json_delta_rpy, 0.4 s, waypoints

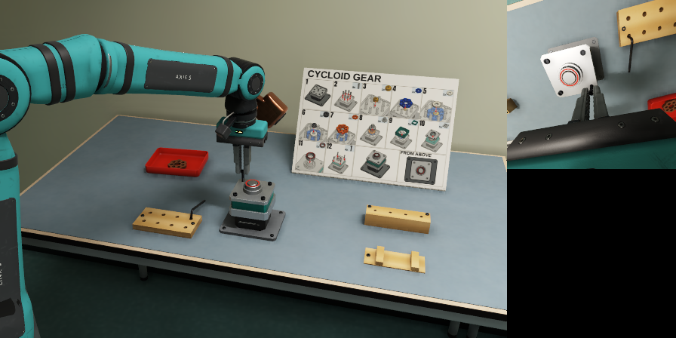R 578 -362 133, 0 0 -100, 10 99 0, 9. Camera -499 -557 749, 86 14 -49, 15 -99 -1

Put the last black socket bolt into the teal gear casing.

{"arm": {"position": {"x": 0.7, "y": 0.8, "z": -15.3}, "grip": 0.00}}
